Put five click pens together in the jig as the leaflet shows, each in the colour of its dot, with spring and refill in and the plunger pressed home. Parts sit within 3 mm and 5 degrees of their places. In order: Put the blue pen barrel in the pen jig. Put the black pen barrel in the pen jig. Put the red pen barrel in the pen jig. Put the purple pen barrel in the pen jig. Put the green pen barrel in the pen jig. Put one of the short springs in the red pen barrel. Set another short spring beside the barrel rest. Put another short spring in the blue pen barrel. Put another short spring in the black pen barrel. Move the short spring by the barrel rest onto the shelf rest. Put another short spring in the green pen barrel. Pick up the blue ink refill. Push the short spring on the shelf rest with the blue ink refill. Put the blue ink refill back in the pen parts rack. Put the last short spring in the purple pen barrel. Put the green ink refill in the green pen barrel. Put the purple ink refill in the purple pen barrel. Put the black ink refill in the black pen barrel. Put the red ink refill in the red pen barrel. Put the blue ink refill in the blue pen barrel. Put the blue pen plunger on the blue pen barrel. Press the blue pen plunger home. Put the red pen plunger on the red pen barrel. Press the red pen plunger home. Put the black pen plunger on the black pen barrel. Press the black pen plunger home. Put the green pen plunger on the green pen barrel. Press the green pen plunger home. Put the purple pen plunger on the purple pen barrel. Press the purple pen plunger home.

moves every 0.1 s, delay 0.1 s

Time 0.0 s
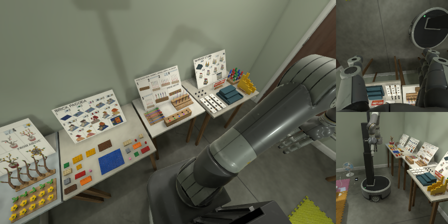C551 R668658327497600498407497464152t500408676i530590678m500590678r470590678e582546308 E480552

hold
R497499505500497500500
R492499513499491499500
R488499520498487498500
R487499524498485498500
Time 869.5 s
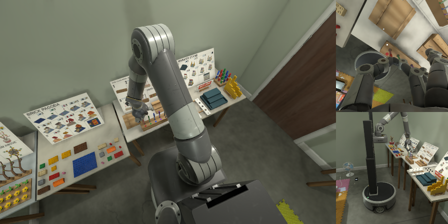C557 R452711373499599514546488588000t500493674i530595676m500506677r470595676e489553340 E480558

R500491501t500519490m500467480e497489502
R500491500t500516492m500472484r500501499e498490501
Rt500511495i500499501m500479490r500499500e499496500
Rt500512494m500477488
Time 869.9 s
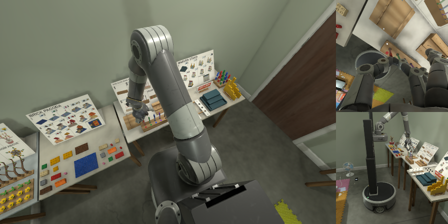C557 R453713372499599514546489588000t500493674i530595676m500506677r470595676e489554340 E480558

Rt500515493i500499500m500474486
Rt500516492i500500499m500472484r500501500
Rt500517491i500502499m500471483r500502499
Rt500516492i500504498m500473485r500503499
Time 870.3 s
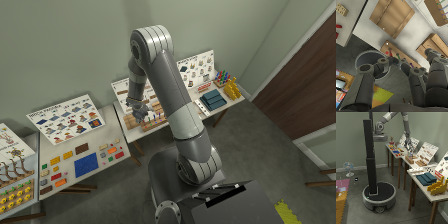C558 R453713372499599514546488588000t500492674i530594676m500506677r470595676e489554340 E480558

Rt500507496i500512494m500485492r500512494
Rt500495500i500517491m500502499r500520488
Rt500489502i500522486m500511501r500521487
Ri500518487r500517488
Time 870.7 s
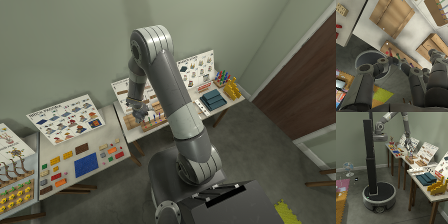C558 R453713372499599514546488588000t500491674i530605671m500506677r470606671e489554340 E480558

Ri500513490r500511491
hold
Rt500498500r500504496
hold
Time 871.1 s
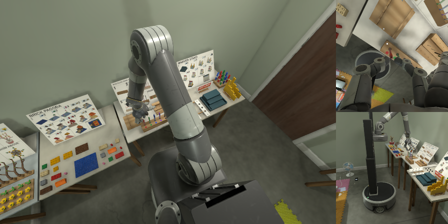C558 R453713372499599514546488588011t500482676i530625657m500517678r470620661e489554340 E480558

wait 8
R500501500
R500505500e500505500
R500509500e500509500
R500509500e501509499
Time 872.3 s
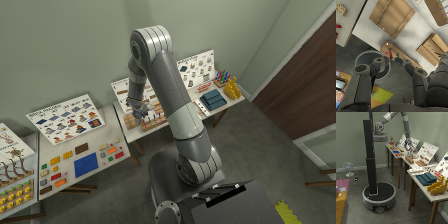C557 R453713372499599514546488588012t500481676i530625657m500517678r470621660e488554340 E480558

Re501504499
hold
hold
hold
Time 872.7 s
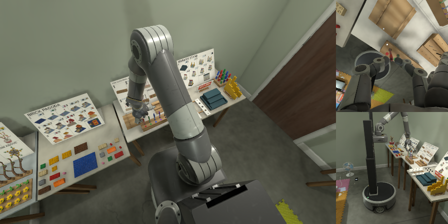C558 R452713372499599514546488588012t500481676i530625657m500517678r470621660e489554340 E480558

Rt500502500m500498500r500504496
Rt500505500m500495500
Rt500505500
Rt500505500m500495500r500504496
Rt500505500m500495500
